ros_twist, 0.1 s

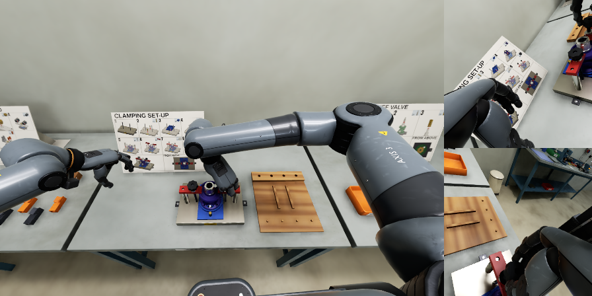R 434 -39 179, 21 -1 -98, -83 -53 -17, 29, tips 16 22 123, 25 68 124, 6 68 124, -14 42 57. L 459 321 223, 0 0 -100, -85 53 0, 57, tips 17 -10 124, 27 -84 125, 6 -84 125, -13 -40 67. Base. Head -4 47. Camera 130 -5 688, 68 -4 -73, -6 -100 0

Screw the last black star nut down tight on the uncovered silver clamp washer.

right_twist: {linear: {x: 0.013, y: 0.000, z: -0.005}, angular: {x: 0.00, y: 0.00, z: 0.00}}
right_gripper: {position: 0.015}
right_thumb: {thumb_x: 0.000, thumb_y: 0.000, thumb_z: 0.000}
right_index: {index_x: 0.000, index_y: 0.000, index_z: 0.000}
right_middle: {middle_x: 0.000, middle_y: 0.000, middle_z: 0.000}
right_ring: {ring_x: 0.000, ring_y: 0.000, ring_z: 0.000}
left_twist: {linear: {x: 0.000, y: 0.000, z: 0.000}, angular: {x: 0.00, y: 0.00, z: 0.00}}
left_gripper: {position: 0.057}
left_thumb: {thumb_x: 0.000, thumb_y: 0.000, thumb_z: 0.000}
left_index: {index_x: 0.000, index_y: 0.000, index_z: 0.000}
left_middle: {middle_x: 0.000, middle_y: 0.000, middle_z: 0.000}
left_ring: {ring_x: 0.000, ring_y: 0.000, ring_z: 0.000}
cmd_vel: {linear: {x: 0.000, y: 0.000}, angular: {z: 0.00}}
head: {pan: 0.00, tilt: 0.00}
